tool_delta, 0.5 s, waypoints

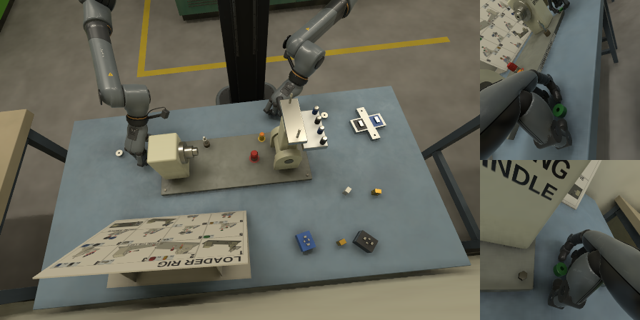R -368 752 353, 1 100 0, -38 0 -92, 19, tips 17 22 108, 26 71 109, 6 44 75, -13 40 67. L 103 752 527, 0 100 0, 73 0 68, 19, tips 17 -22 108, 26 -71 109, 6 -44 75, -13 -40 67. Base. Camera 752, -5 92 40, 100 5 0

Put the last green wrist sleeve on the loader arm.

R500500500500500500491t500505500i500491500m500500500r500500499 L500500500500500500491t500495500i499509500m500500500r500499500 B500500500
